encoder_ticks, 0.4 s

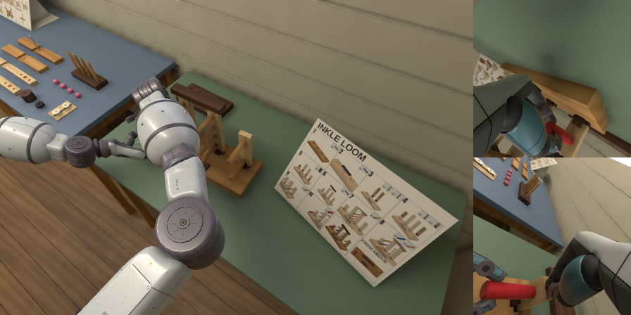R joints 131 -5 -93 72 78 -41 1, 781 423 928, 33 10 -94, 19 97 17, 0, tips 17 53 152, 25 63 155, 9 56 78. L joints 74 89 -60 133 -7 -32 -25, 693 395 873, 94 33 1, -30 81 51, 10, tips 22 -35 153, 25 -75 154, 9 -56 87. Torso joints 285. Base. Camera 526 -345 1637, 36 47 -81, 77 -64 -3
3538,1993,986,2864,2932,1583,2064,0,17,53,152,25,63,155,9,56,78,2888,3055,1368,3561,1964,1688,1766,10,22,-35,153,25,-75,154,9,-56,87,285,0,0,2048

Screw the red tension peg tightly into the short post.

3525,1986,978,2848,2936,1586,2051,0,24,77,141,30,36,142,9,56,78,2888,3053,1368,3556,1966,1691,1764,0,17,-49,151,30,-64,151,9,-56,87,285,0,0,2048
